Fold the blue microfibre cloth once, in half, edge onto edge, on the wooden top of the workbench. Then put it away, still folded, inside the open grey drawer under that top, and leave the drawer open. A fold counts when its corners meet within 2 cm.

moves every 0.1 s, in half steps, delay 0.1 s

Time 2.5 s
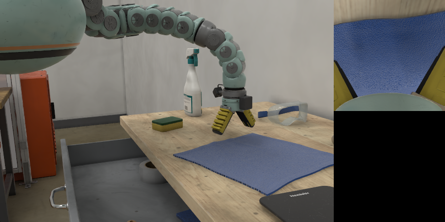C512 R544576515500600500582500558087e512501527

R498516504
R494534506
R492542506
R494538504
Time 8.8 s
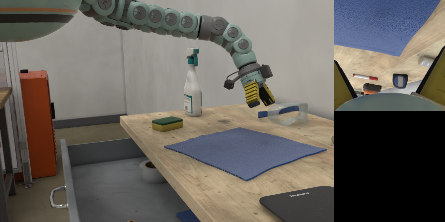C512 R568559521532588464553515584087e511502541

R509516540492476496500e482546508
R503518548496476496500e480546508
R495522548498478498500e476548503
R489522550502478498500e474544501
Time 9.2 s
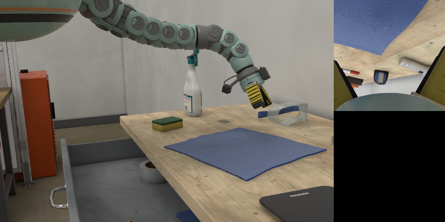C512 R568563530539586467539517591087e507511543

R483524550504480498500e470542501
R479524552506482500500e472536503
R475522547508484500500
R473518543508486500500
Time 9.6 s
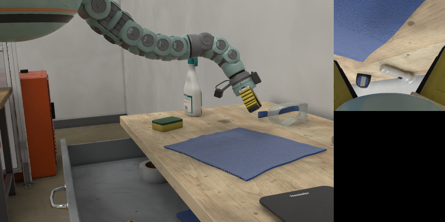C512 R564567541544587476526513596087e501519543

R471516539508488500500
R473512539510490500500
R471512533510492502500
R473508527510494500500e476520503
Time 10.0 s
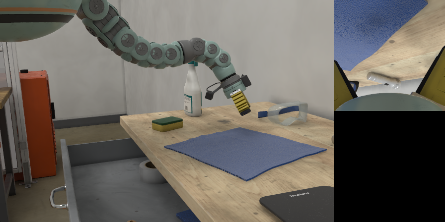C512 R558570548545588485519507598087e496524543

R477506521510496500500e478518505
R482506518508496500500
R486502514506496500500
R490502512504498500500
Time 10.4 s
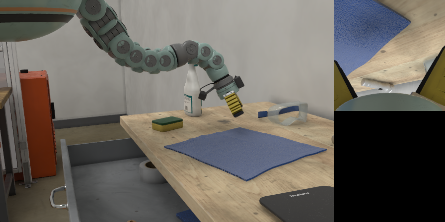C512 R554571552545589491516502599087e491527544

R492500508504498500500
hold
hold
hold
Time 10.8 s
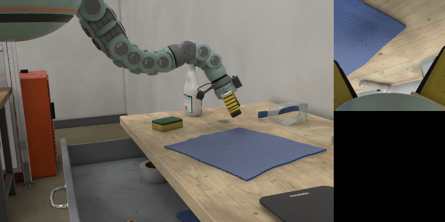C512 R553571553545589493515500599087e490528543

hold
R502508500500500500460
R506514500500500500460
R506518500500500500460
R506518500
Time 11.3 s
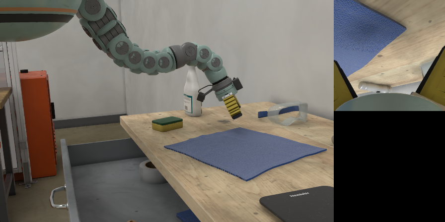C512 R554573553545589493515500599087e491528544

R506520498
R508516498500500500460
R510514500500500500460
R506518500500500500466
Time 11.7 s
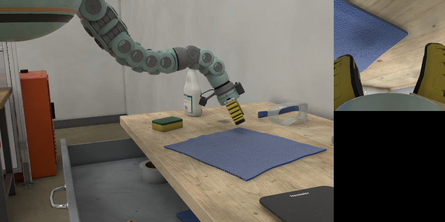C512 R556577553545589493516500599062e493528544

R506516500
R504516498
R504516498
R504518498
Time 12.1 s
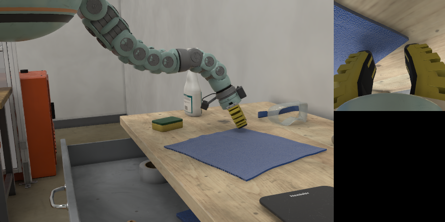C512 R557581553545589493515500599037e494528544

R506516498
R506514500
R502510500
hold
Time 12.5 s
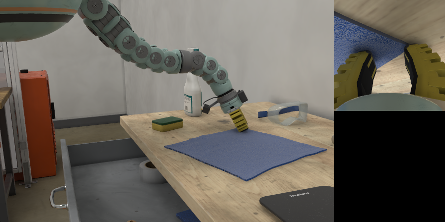C512 R558583553545589493516500599037e496527544

hold
R498506498502500502490
R498506498502500502490
R498506498500500500490
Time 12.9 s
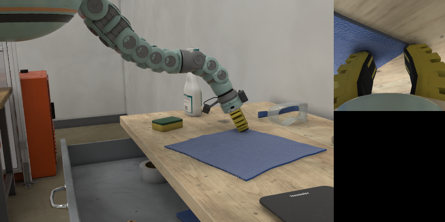C512 R558583553545589493515500599037e496527544

hold
R498506500500500500490
R498506500500500502490
R498506500500500502490
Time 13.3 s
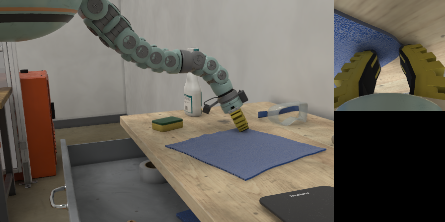C512 R558583553545589493516500599022e496527544

R496506500500500500490
R496506500500500500491
R496506500500500500493
R498506502502500500494
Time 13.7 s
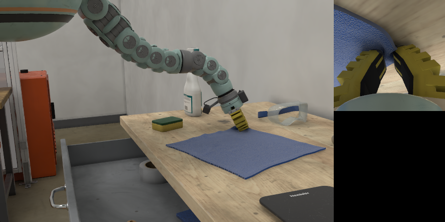C512 R558583553545589492516501599008e496527544

hold
hold
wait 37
R496500502502502502500
R492474500504514504500
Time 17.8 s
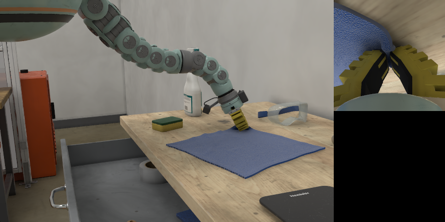C512 R558583553545589493516500599004e496527544

R488444496508526508500
R482426488510534508500
R474426481512538510500
R461436475510538510500
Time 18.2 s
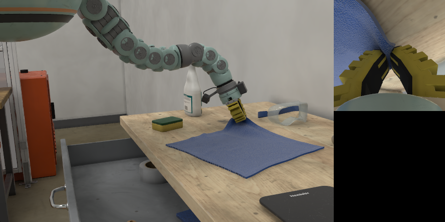C512 R555571551539591490533496594004e494524543

R453440471510538512500
R445448465510538512500
R443456463510536510500e480494492
R451476469506528510500e478496513
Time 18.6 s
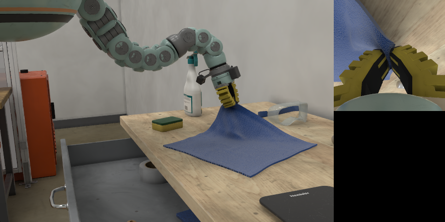C512 R544559545530595488557492582004e490523541

R465488477504520508500e479492532
R474490483504514506500e483486534
R472490481504514506500e483486526
R472492481502514506500e486488520
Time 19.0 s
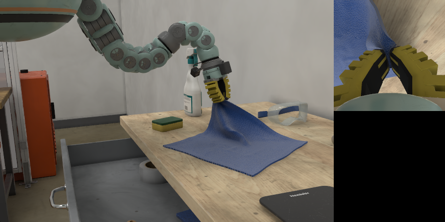C512 R537556540525596489568491573004e486521546

R465494477504518506500e481486522
R447496467508526508500e471482523
R429502456510534510500e466484517
R423512452510536510500e466490507
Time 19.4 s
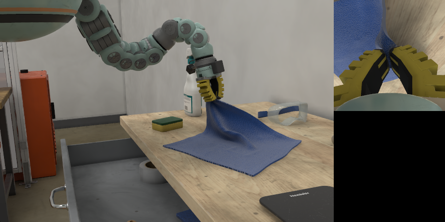C512 R528555534519598490578491562004e481518550

R427524454510536510500e468492503
R431534456510538512500e474494499
R437542463510538512500e478500493
R445552465508536510500e480510488
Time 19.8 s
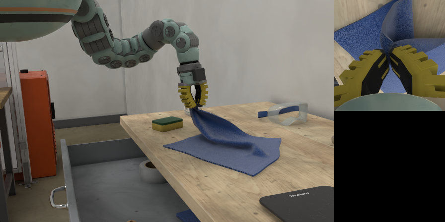C512 R513561525509599494592494539004e475517550

R455556471508536510500
R461560477510534510500
R474548483508528506500
R486526494
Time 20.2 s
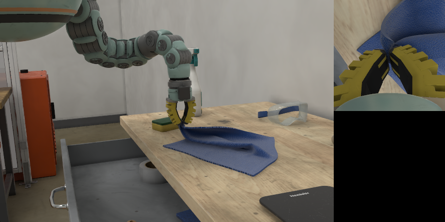C512 R504572519501600499599499515003e473521546

hold
hold
hold
hold
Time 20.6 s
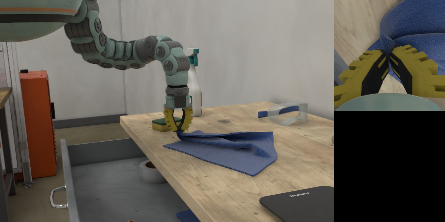C512 R504574519500600500599500511003e473521546

hold
hold
hold
hold
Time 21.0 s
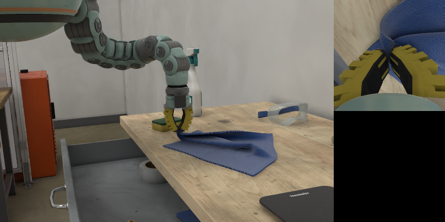C512 R504574519500600500599500511003e473521546

hold
hold
hold
hold
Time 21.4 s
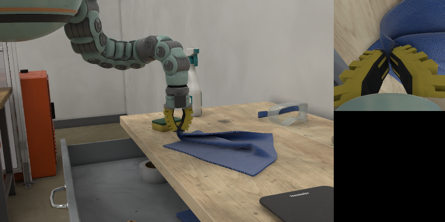C512 R504574519500600500599500511003e473521546

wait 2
R492514492
R484528486
R478536481
R480532484500500500533
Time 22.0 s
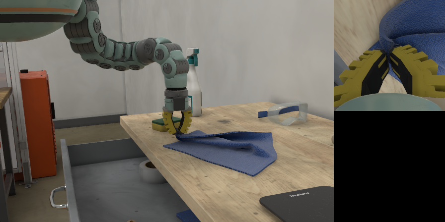C512 R502578517500600500599500512003e471524545

R488520488
hold
hold
hold
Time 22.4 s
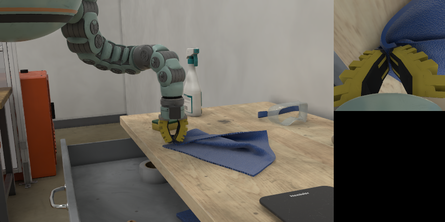C512 R500581515500600500599500511010e470525544

hold
hold
hold
hold
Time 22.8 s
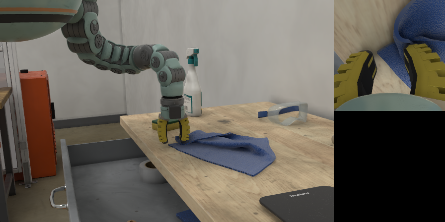C512 R500581515500600500599500511037e470525544

hold
R510472500
R526444503498498500500
R552424505488488496500
